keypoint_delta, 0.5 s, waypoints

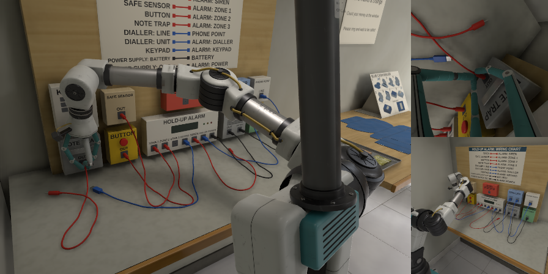R -366 443 788, -19 94 27, -53 -33 78, 18, tips 0 -19 167, 6 -11 195, -8 -13 195. Base. Camera 495, 2 39 92, 100 -5 0

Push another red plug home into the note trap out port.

R497500512491495514506504492t500500500i492510500m513512499
